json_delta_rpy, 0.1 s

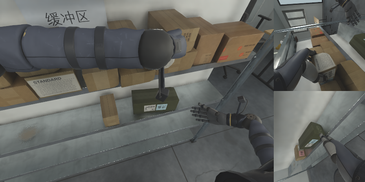R 404 -420 942, 22 97 -9, 74 -22 -64, 29, tips 56 104 74, 27 144 97, 5 153 102, -17 145 97, -40 123 85. L 492 -217 1297, 85 1 -53, -1 100 0, 61, tips 17 -5 125, 21 -81 125, 4 -81 125, -13 -81 122, -28 -78 109. Head -16 48. Camera 126 -22 1550, 64 -18 -74, -28 -96 0

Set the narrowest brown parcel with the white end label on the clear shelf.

{"left": {"position": {"x": -9.9, "y": 0.7, "z": 1.2}, "grip": 0.48}}
